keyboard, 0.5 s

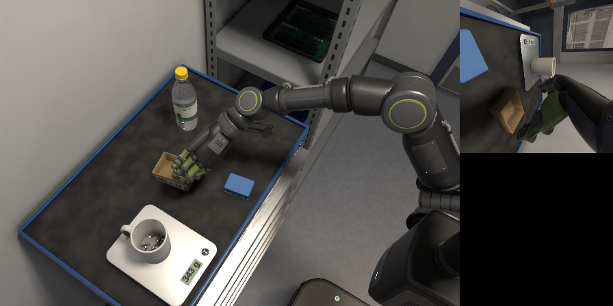R -74 801 475, -61 75 26, -37 2 -93, 83, tips 16 -6 111, 24 102 109, 6 106 112, -12 106 107, -30 99 90. Camera 912, 2 85 53, 100 -2 0

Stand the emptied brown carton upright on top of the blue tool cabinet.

> d22 r33 s5
